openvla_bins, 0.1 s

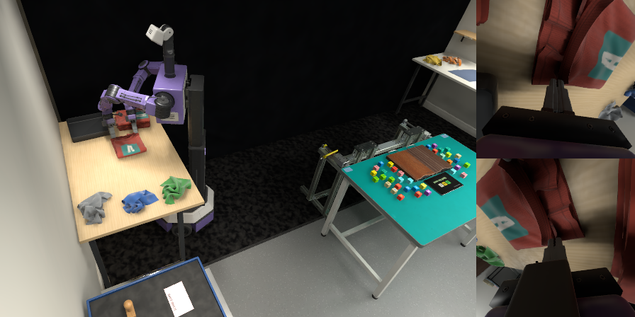R -720 -191 2231, 12 95 29, -25 -26 93, 3. L -854 -153 2172, 14 94 30, 58 17 -80, 2. Base. Camera 2219, 8 -75 -65

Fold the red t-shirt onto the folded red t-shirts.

126 128 132 128 128 128 4 126 127 132 127 128 127 0 128 128 128
